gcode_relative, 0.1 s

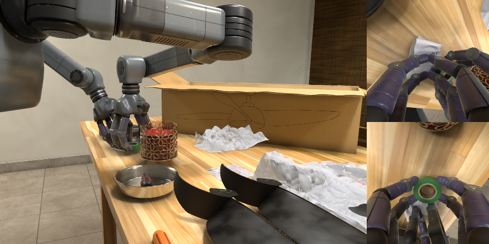R 494 -104 28, 0 0 -100, -93 37 0, 35, tips 23 -27 176, 22 27 175, -22 31 175, -22 -32 175. L 527 -46 21, 2 -51 -86, -10 -86 51, 0, tips 22 7 177, 22 -6 177, -22 -7 177, -22 6 177. Camera -379 -660 296, 91 38 -18, 39 -92 0

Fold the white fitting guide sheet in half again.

T1 G91 G1 X0.0 Y0.0 Z5.5 A0.0 B0.0 C0.0 S19.5
T2 G91 G1 X0.0 Y0.0 Z0.0 A0.0 B0.0 C0.0 S0.3
